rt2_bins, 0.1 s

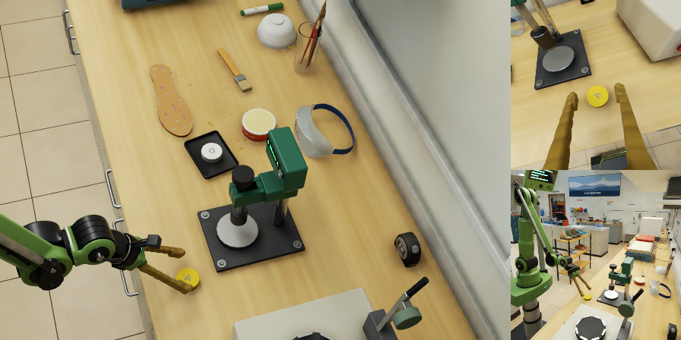R 587 17 56, 68 -7 -73, -9 -100 1, 75. Camera 394 -739 1500, 24 54 -80, 95 -31 8

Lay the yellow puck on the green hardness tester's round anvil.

0 131 127 121 128 128 128 57
